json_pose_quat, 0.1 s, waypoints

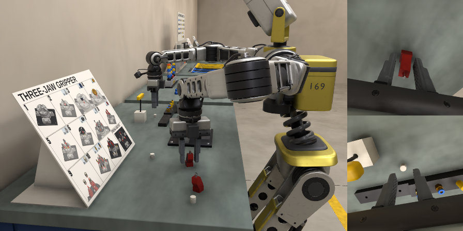R 520 -287 921, 0 0 -100, -1 -100 0, 30. L 317 241 885, 0 0 -100, -95 -31 0, 32. Base. Camera 242 1135 1257, 13 -96 -26, -99 -13 0
{"right": {"position": [0.520, -0.287, 0.921], "rotation": [0.002, 1.000, -0.006, 0.001], "gripper": 0.030}, "left": {"position": [0.317, 0.241, 0.885], "rotation": [0.002, -0.810, 0.587, -0.001], "gripper": 0.032}, "base": [0.000, 0.000, 0.000]}

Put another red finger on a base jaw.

{"right": {"position": [0.520, -0.286, 0.921], "rotation": [-0.001, 1.000, -0.002, 0.001]}, "left": {"rotation": [0.003, -0.809, 0.587, 0.000], "gripper": 0.027}}
